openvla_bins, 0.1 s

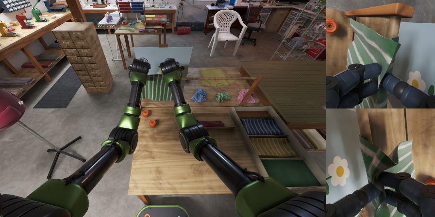R 40 -215 854, 3 22 98, -4 97 -22, 0, tips 0 -8 143, 12 6 145, -12 6 145. L -118 -215 852, -3 22 97, -5 -97 22, 0, tips 0 9 143, 12 -8 145, -12 -8 145. Base. Head 0 48. Camera 881, 0 -67 -75

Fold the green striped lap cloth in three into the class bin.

129 134 122 124 129 129 0 128 128 128 128 128 128 128 128 128 129 134 122 126 128 128 0 128 128 128 128 128 128 128 128 128 128 128 128 128 128
